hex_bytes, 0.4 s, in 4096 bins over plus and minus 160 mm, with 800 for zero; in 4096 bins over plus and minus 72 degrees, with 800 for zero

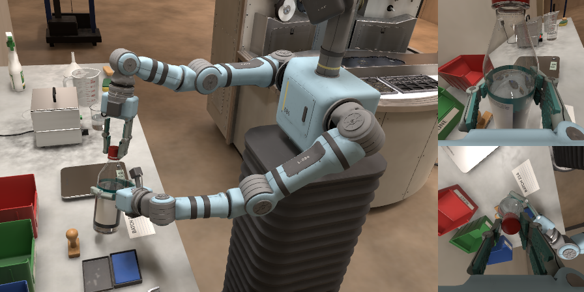R -226 596 905, -10 96 -25, 98 5 -18, 33. L -246 717 883, -73 27 63, 68 24 69, 68. Camera 870, 5 53 85, 100 -9 0

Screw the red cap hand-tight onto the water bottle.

8087ED7FF7FC804D29FED8008008008008008007A0
